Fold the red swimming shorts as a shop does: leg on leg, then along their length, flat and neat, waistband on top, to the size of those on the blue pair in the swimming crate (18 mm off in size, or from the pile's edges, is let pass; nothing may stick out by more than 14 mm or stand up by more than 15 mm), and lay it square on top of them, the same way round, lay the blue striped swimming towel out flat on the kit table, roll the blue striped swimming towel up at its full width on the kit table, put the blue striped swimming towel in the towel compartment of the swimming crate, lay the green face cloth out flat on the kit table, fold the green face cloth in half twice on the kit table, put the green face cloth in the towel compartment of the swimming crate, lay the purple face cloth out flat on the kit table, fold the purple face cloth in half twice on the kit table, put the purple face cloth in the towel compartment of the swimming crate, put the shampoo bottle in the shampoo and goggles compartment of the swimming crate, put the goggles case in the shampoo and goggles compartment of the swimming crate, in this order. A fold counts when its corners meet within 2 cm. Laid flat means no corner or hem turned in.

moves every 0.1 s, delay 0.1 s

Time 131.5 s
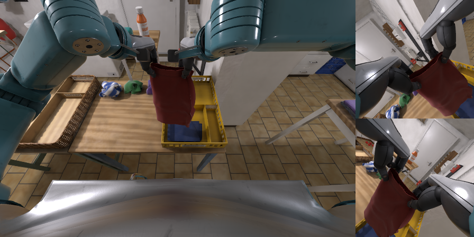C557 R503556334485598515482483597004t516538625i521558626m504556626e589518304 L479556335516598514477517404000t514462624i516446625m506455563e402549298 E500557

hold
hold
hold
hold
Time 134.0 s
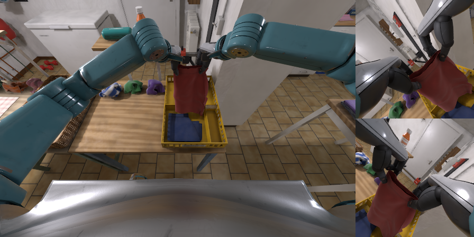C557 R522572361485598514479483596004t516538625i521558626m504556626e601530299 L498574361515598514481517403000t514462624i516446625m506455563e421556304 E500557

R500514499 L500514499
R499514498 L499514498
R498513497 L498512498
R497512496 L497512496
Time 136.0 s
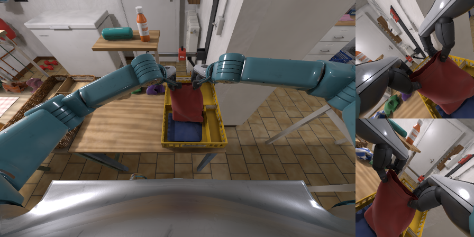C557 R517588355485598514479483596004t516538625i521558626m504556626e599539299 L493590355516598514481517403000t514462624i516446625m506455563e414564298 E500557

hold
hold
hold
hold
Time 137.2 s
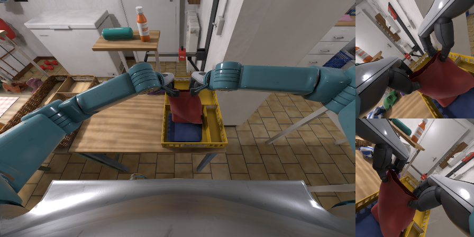C557 R515593348485598511479486597004t516538625i521558626m504556626e599542299 L491594348515598511480514403000t514462624i516446625m506455563e412567295 E500557

R496510482497500499500 L495510482e492502495
R496510482 L496509482498500500500
R497510482498500500500 L497509482497500501500
R498509482498500500500e500504499 L498509482497500501500
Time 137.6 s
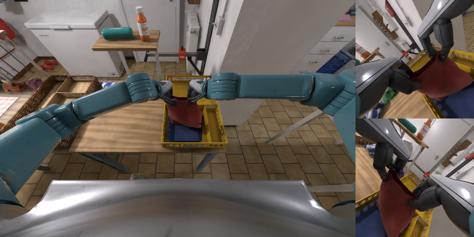C557 R513597340486599508478489597004t516538625i521558626m504556626e598544299 L490598340514599508480511403000t514462624i516446625m506455563e408568293 E500557

R499510481e500502499 L498509482
R498509482499500500500e500505499 L498508482
R498509481e500508498 L498509481
R499509481e500508498 L499509480
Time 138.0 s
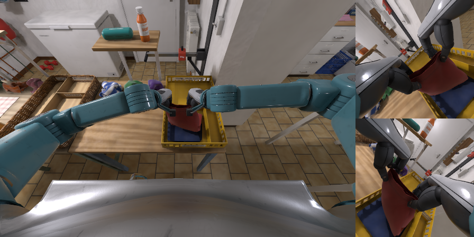C557 R513601332486599506478491597004t516538625i521558626m504556626e598546299 L489602332514599506480509403000t514462624i516446625m506455563e407571290 E500557

R499509480 L500509480
R499510480 L499509480
R499509480 L499509480
R499509480 L499508480
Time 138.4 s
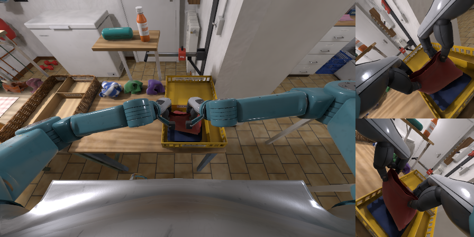C557 R512605324486599506478491597004t516538625i521558626m504556626e598550298 L488605323514599506480509402000t514462624i516446625m506455563e405574287 E500557

R499509479 L499508480
R499508480 L499508481
R500505487 L500505487
R500502496
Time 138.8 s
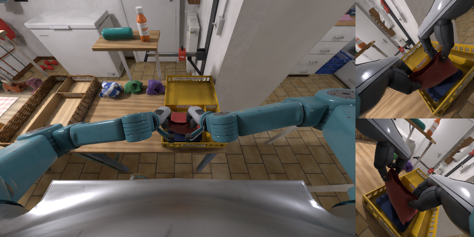C557 R512608316486599506478491597004t516538625i521558626m504556626e598555296 L488609315514599506479509403000t514462624i516446625m506455563e404578283 E500557

hold
hold
hold
R500499495498499499500 L500499495498501500500
R499499490496499499500e497496503 L499499490496501501500
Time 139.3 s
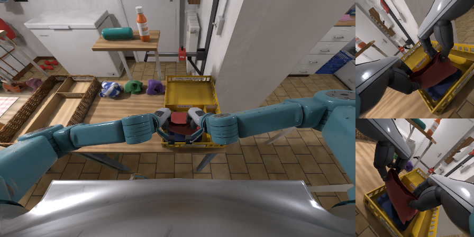C557 R512608315486599506478491597004t516538625i521558626m504556626e597555296 L488609315514599506480509403000t514462624i516446625m506455563e404578282 E500557

R498499488495499499500 L499499488495500501500
R499500488495500499500 L499499488495500501500
R499499488495500498500 L499499488495501501500e501497503
R499499488495499498500 L499499488495501502500
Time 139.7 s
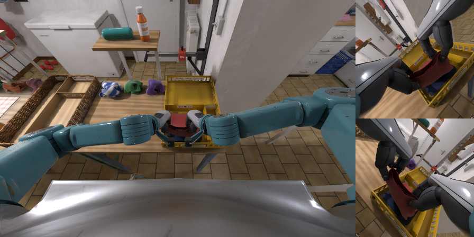C557 R512608310487599499477498597004t516538625i521558626m504556626e596555297 L488609310513599500479502402000t514462624i516446625m506455563e405579282 E500557

R499499489495499499500 L498499488494501502500
R499500488495499499500 L499499488494501501500
R498500488495499499500 L499498488495501501500
R498499488495499499500 L499498488495500501500
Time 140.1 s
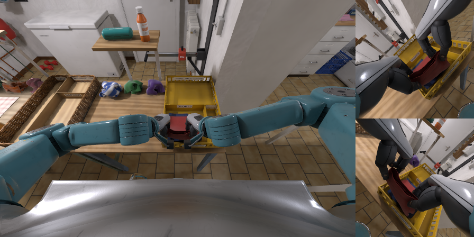C557 R511608305490599492476505597004t516538625i521558626m504556626e595555298 L487608305511599492477494403000t514462624i516446625m506455563e405578283 E500557

R499499488494500499500 L499499488495500501500
R499499489495500499500 L500499489495501501500
R499500493497500499500 L500500493
hold
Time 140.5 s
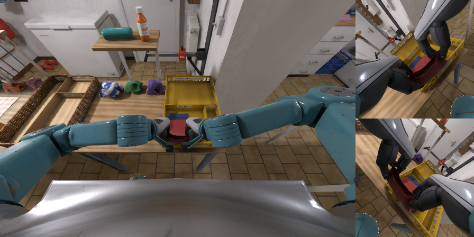C557 R511608300491598485476513596004t516538625i521558626m504556626e593555299 L487608299509598485477487404000t514462624i516446625m506455563e406579283 E500557

R500500500
hold
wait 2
R500497511502500500500e503493502 L500497511501499500500
R501494522503500501500e505489501 L500494521503499500500
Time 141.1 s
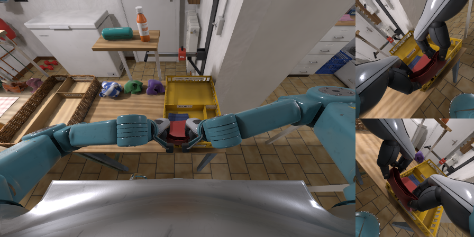C557 R511608299492598484476514596004t516538625i521558626m504556626e593555299 L487608299509598484476486404000t514462624i516446625m506455563e406579283 E500557

R501493526503500501500e506490500 L501493526504500499500
R502493525504500501500e506492499 L501493526504500499500
R502492524504501501500e505491500 L502493524504499499500
R502492523504501501500 L502492523504499499500
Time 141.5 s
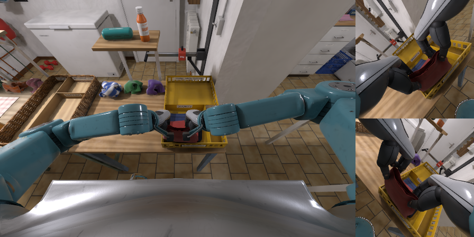C557 R511605309491599488476509597004t516538625i521558626m504556626e595551299 L487605309510599488477491403000t514462624i516446625m506455563e406576286 E500557

R503491523504501501500 L502492522504500499500
R503491521504500501500 L502492522504500499500
R503491520504500501500 L503491521504499499500
R503490520504500501500 L502491519503499499500
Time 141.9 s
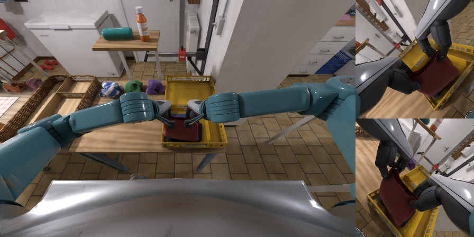C557 R512602319489599494477503597004t516538625i521558626m504556626e597548299 L488602319511599494477497403000t514462624i516446625m506455563e407574288 E500557

R503489520503501501500 L503490519503500499500
R503488520503501501500 L504489520503500499500
R505486521503501501500 L504487521504499499500
R505485520503500501500 L504486520504499499500e505490509
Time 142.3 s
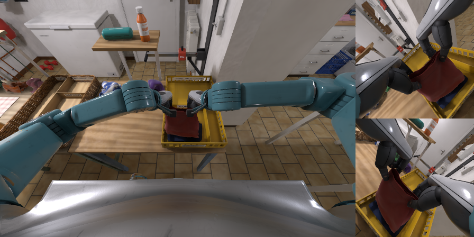C557 R513597327488599499477499597004t516538625i521558626m504556626e598546299 L489598327512599498478501402000t514462624i516446625m506455563e409571291 E500557

R506486518503500501500 L505487518503500499500
R505487516503500501500 L505489516503500499500
R506489512503501500500e504491499 L506491512503500500500
R506492507503501500500 L506493508503499500500
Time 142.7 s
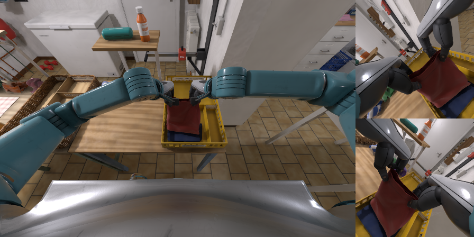C557 R515591336486599503477494597004t516538625i521558626m504556626e600542298 L491592335513599503479506402000t514462624i516446625m506455563e411568294 E500557

R507496503 L506497503
R507498501 L507500500
R508499500 L508500500
R508499500 L508500500
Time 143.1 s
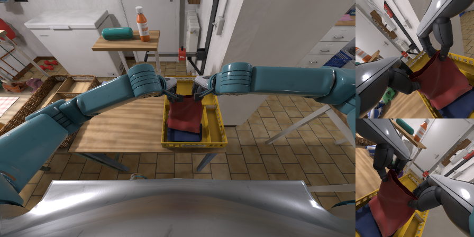C557 R518589338486599506478492597004t516538625i521558626m504556626e603541297 L494591337514599506480508402000t514462624i516446625m506455563e414567296 E500557

R507499500 L507500500
R505500500 L504501500
R501502498 L501502498
R497505495499499500500 L498505495499501500500
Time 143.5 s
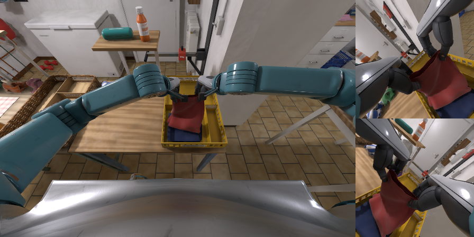C557 R521589338486599506478491597004t516538625i521558626m504556626e605541295 L497591337513599506480508402000t514462624i516446625m506455563e416568297 E500557

R495509491498499500500 L496509491498501500500
R494512488498500500500 L494512488498500500500
R493515485498500499500 L493514485498500500500
R492516484 L492515484498500501500
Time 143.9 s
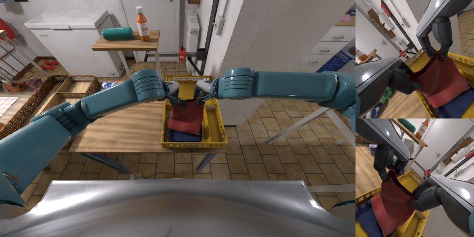C557 R519592334486599503478494597004t516538625i521558626m504556626e604542295 L495594334513599504479506402000t514462624i516446625m506455563e414570295 E500557

R492515484498500500500 L492515484498500501500
R494515483498500500500 L494514483498500501500
R495513484498499499500e496506502 L495512484498501500500
R496512485497499499500e495504502 L496512485497500500500e493503494
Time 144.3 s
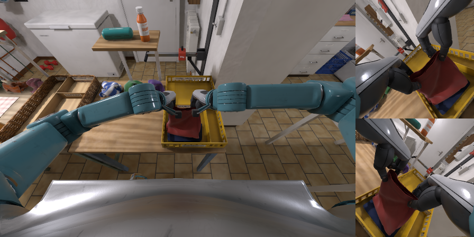C557 R517599327487599501478496597004t516538625i521558626m504556626e602547296 L493600327512599501479504402000t514462624i516446625m506455563e411573291 E500557

R496511485497500499500e496504502 L496511485497500501500
R496511484497500500500 L497510484497501501500
R497511483497500500500 L497510483497501501500
R497511483497500499500 L497510483497500501500
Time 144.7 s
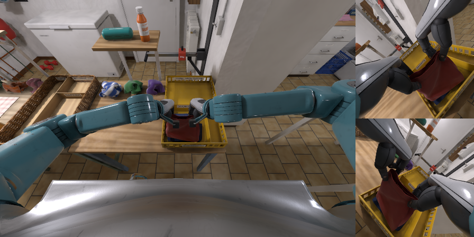C557 R515604321488599497477500597004t516538625i521558626m504556626e600549297 L491605320512599497478500402000t514462624i516446625m506455563e409575288 E500557

R497510482497499499500 L497510483497500501500
R497509483497499499500 L498510484497500501500
R499506490 L499505489
L500502496499500500500
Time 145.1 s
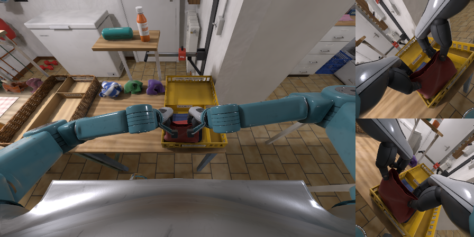C557 R514608313489599493476505597004t516538625i521558626m504556626e598553297 L490609313511599493478496403000t514462624i516446625m506455563e408577285 E500557

hold
hold
hold
hold
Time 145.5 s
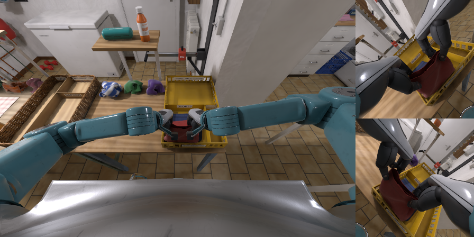C557 R514609312490599492476505597004t516538625i521558626m504556626e598554296 L490610312511599492478495403000t514462624i516446625m506455563e408578285 E500557

R500493510501500501500 L500494510501500500500
R500487520503501501500 L500488521503500499500
R501485525504501501500 L500484525504500499500
R501484524504500501500e501486503 L500484524504500499500
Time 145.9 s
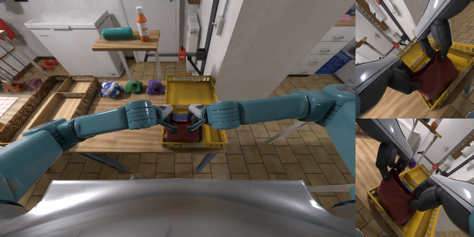C557 R513606318489599495477502597004t516538625i521558626m504556626e598552297 L490606317511599495478498403000t514462624i516446625m506455563e408576286 E500557

R502483522504500501500 L501484522504499499500
R502483521504501501500 L502483521504499499500
R501483520504501501500 L502483519504499499500
R501482518504500501500 L501483518504500499500e501489509
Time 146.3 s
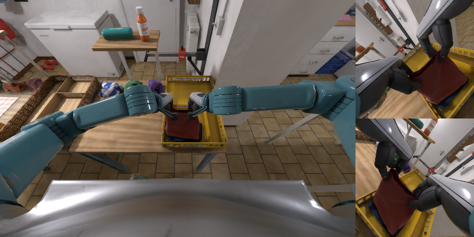C557 R514599327487599501478496597004t516538625i521558626m504556626e599547298 L490599327513599501479503402000t514462624i516446625m506455563e409573290 E500557

R502482515503500501500 L501483516504500499500e501489508
R502481514503501501500 L501482514504499499500
R503480513503501500500 L502480512503499499500
R503477512503500500500 L503478511502500500500
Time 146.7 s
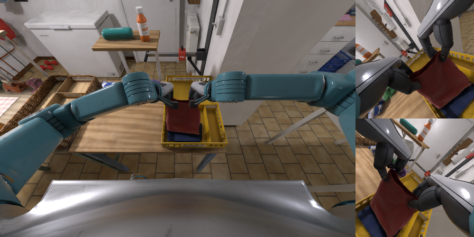C557 R515591334486599505478492597004t516538625i521558626m504556626e600543298 L491592334514599506480509403000t514462624i516446625m506455563e409569293 E500557

R504474511503500501500 L504475511502500500500
R505473510503500501500 L505474510503500499500
R505472509e504483499 L505474509503499499500
R504472508502500500500e504482499 L505474509
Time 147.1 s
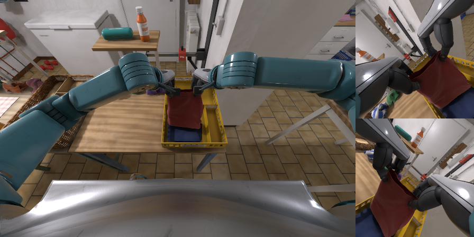C557 R516580339485598509478488597004t516538625i521558626m504556626e602538298 L492581338515598509480512403000t514462624i516446625m506455563e412564297 E500557

R505475508503501501500 L505476508502500500500
R505479507 L504480507503500500500
R505484506502500500500 L504485505503500499500
R504489505502500500500 L503490504502500499500
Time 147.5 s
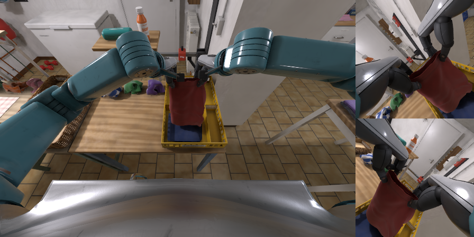C557 R518570342485598512479485597004t516538625i521558626m504556626e603533297 L494572342515598513480516403000t514462624i516446625m506455563e416559301 E500557

R503495503 L503496504
R502499503 L503500504
R502502503 L503502503
R502504503 L502503503
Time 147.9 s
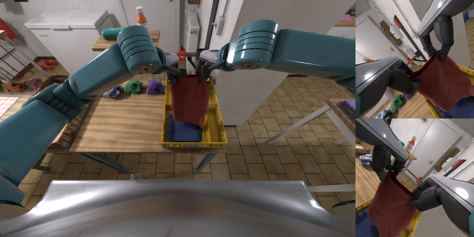C557 R520569344485598514479483596004t516538625i521558626m504556626e604531297 L496571343516598514480517403000t514462624i516446625m506455563e417558302 E500557

R502504502 L502504502
R502505501 L501505501
R502507501 L501508500
R501510500 L500511500
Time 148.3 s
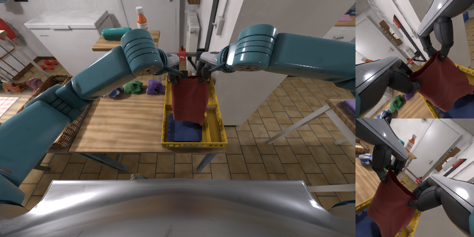C557 R520571344485598514479483596004t516538625i521558626m504556626e604533296 L496573344516598514480517403000t514462624i516446625m506455563e418559302 E500557

R500513500 L500514500
R500516499 L500515500e497505497
R500515499 L500515499
R499514497 L499514498
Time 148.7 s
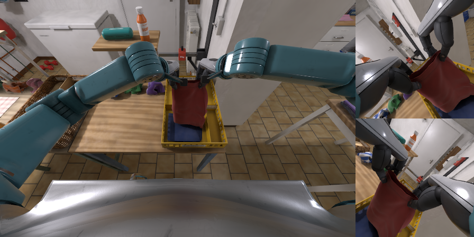C557 R521576344485598514479483596004t516538625i521558626m504556626e605535296 L496578344515598514480517403000t514462624i516446625m506455563e417561300 E500557

R497513495499500500500 L497513495499500500500
R495513493e497504502 L496513493
R495513492499500500500 L495513492499500500500
R495513491 L495513491498500501500
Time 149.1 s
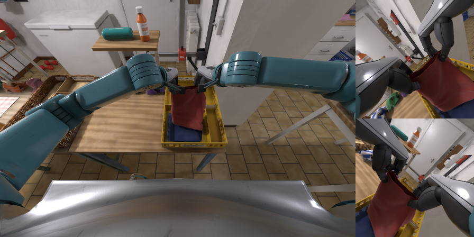C557 R519582342485598513479484597004t516538625i521558626m504556626e604538296 L495584342515598513480516403000t514462624i516446625m506455563e415564298 E500557

R495514489499500500500 L495513490
R495514489498499499500 L495514488
R494514488497499499500 L495514487498500500500
R494515486 L495515486497501500500
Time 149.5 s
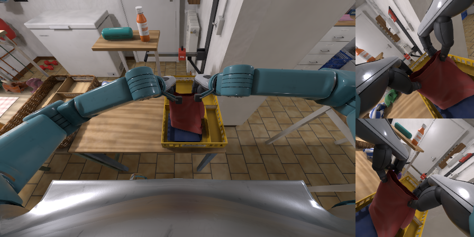C557 R517588338485598510479487597004t516538625i521558626m504556626e603541297 L493590337515598511480514403000t514462624i516446625m506455563e412568295 E500557

R495516484497500499500 L495515485497501501500
R496516482497500499500 L495515483497500501500
R496515481497499500500 L496514482497500501500e494504493
R497514481497499500500 L497514481496500501500e495504494
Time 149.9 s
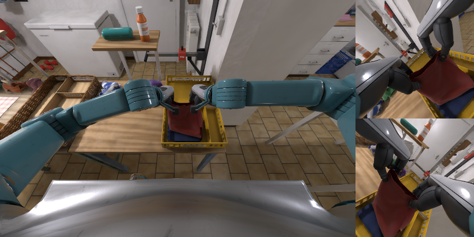C557 R515595330486599507478490597004t516538625i521558626m504556626e601545297 L491596330514599507480509403000t514462624i516446625m506455563e410571292 E500557

R498513481496500499500 L498514481496500501500
R498513481496500499500e497504501 L499513481496501501500
R499512481496500499500 L499512481496501501500
R499512481496499499500 L499511480496501501500
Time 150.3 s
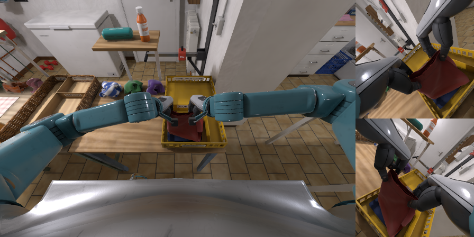C557 R514601322487599501478496597004t516538625i521558626m504556626e600549297 L490602322513599501479504402000t514462624i516446625m506455563e408574289 E500557

R499511480495499499500 L500511480496500501500
R499510480495499499500 L500510480496500501500
R500510479496500499500 L500510479495501501500
R500509481496500499500 L500509481496501501500
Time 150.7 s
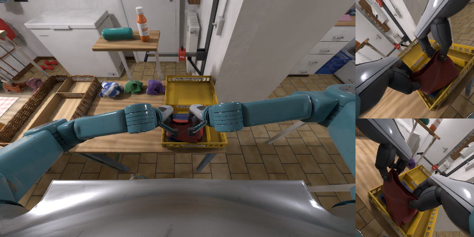C557 R514605313489599495477502597004t516538625i521558626m504556626e599552296 L490607313512599495478498402000t514462624i516446625m506455563e408577286 E500557

R500506488 L500505488497500501500
R500502496 L500502495
hold
hold
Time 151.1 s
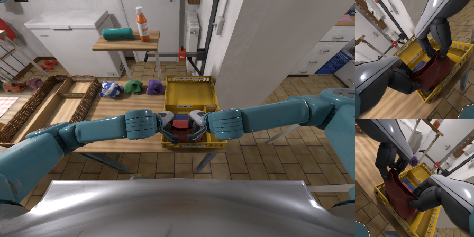C557 R514607309489599492477505597004t516538625i521558626m504556626e599554296 L490609309511599492478494403000t514462624i516446625m506455563e408579285 E500557

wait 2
R500503507 L500503508
R500507514499500499500 L500506515499500500500
R500510518498500499500 L499508518
R499510519e499497502 L499509518499500500500e498496504
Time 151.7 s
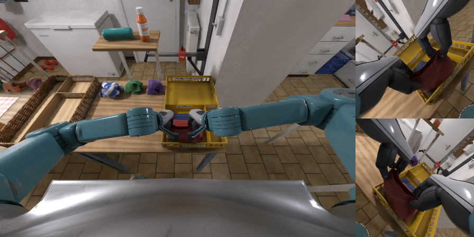C557 R514609312490599491477506597004t516538625i521558626m504556626e598554296 L490610312510599491478494403000t514462624i516446625m506455563e408578285 E500557

R499511518499499500500 L499511518498501500500
R500512518498499500500 L500512518
R500514518 L500513520498500501500
R500516519498500500500 L500515520498500501500
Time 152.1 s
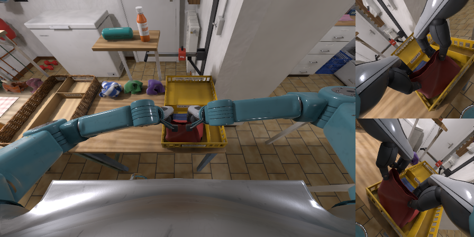C557 R514613320491599489476509597004t516538625i521558626m504556626e598553297 L490614319510599489477491403000t514462624i516446625m506455563e408577286 E500557

R500518520497500499500 L500517520498500500500
R500520520497500499500 L499519519497500500500
R499521520498500500500 L499521519497500501500
R499521519498499500500 L500521520498501501500
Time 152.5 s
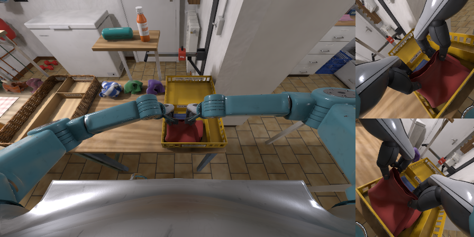C557 R514621328492598485476513596004t516538625i521558626m504556626e595556298 L490621327509598485477487404000t514462624i516446625m506455563e410577287 E500557

R500521519497499499500e489503505 L500520519498501500500
R500520519497500499500e488502505 L499519519497500500500
R500518519498500500500 L500518518
R500517517498500500500 L500517517498500501500
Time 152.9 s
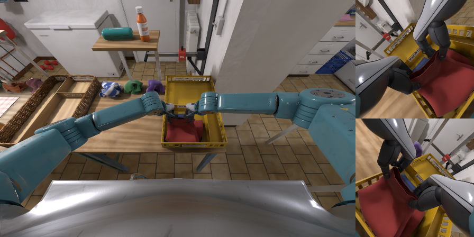C557 R513630336493598480475518595004t516538625i521558626m504556626e590557299 L489630336508598480476483404000t514462624i516446625m506455563e414578288 E500557

R500516516 L500517516498500501500
R500516516498500499500 L499516516498500500500
R499516516 L500515516498500500500
R500515515498500500500 L500515515498501501500
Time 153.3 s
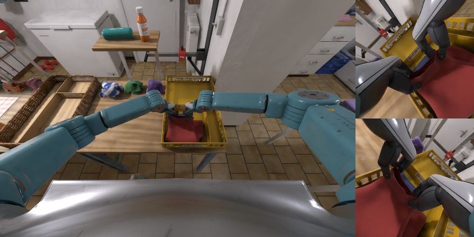C557 R513637343493597477475521595004t516538625i521558626m504556626e585560300 L489637343507597477476479405000t514462624i516446625m506455563e419578290 E500557

R500515515498500500500 L500514515498501501500
R500513514498499500500 L500513513
R500508508 L499508509
R500503503 L500503503500500500500
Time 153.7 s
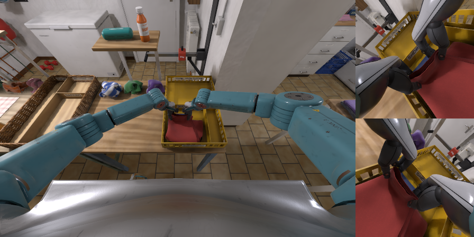C557 R513644349494596474475524594004t516538625i521558626m504556626e579563301 L489644349506596474476476406000t514462624i516446625m506455563e425578292 E500557

hold
hold
R499502503 L499502501500499500500
R499504506500498499500 L499504503499498500500
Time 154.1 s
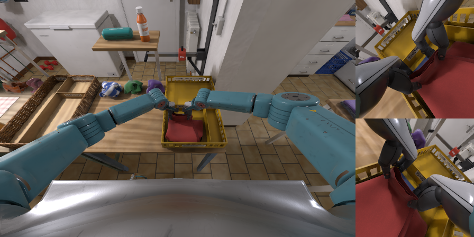C557 R513644350494596474474524594004t516538625i521558626m504556626e578563302 L489644350506596474476476406000t514462624i516446625m506455563e425578292 E500557

R499504507499497499500 L500504504499497500500
R500504507 L500504504499498500500
R500504507499498500500 L500504503499498500500
R499505507499497500500 L500504503499498500500
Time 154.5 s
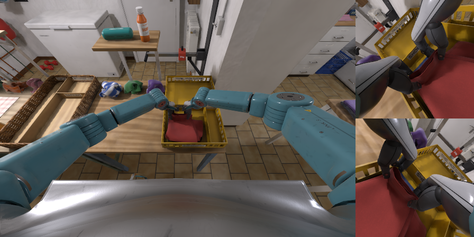C557 R513646352495596472472525593004t516538625i521558626m504556626e575564302 L489646351507596473479475406000t514462624i516446625m506455563e427578293 E500557

R499505507500497500500 L499504503499497501500
R499505507500498500500 L499504504
R500505507499498500500 L500504504499498500500
R500504507499498500500 L500504503499498500500
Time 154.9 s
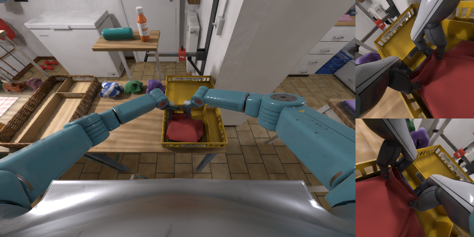C557 R513648355496596471469526591004t516538625i521558626m504556626e571565302 L489648352507596472482473405000t514462624i516446625m506455563e429578293 E500557

R500503504 L500503502
Rm500498499
hold
hold
